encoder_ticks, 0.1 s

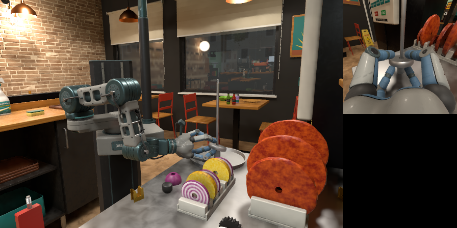R joints 77 -115 75 103 -82 -39 51, 298 347 71, 2 100 -8, 72 -7 -69, 43, tips 0 -30 157, 30 0 157, 0 32 157, -32 0 157. Torso joints 568. Base. Camera 1122 -96 382, -93 31 -19, 32 95 -3
2923,737,2896,3221,1118,1605,2625,43,0,-30,157,30,0,157,0,32,157,-32,0,157,568,0,0,2048

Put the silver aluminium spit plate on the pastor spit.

2956,741,2898,3241,1096,1638,2591,44,0,-30,157,30,0,157,0,33,158,-31,0,158,568,0,0,2048
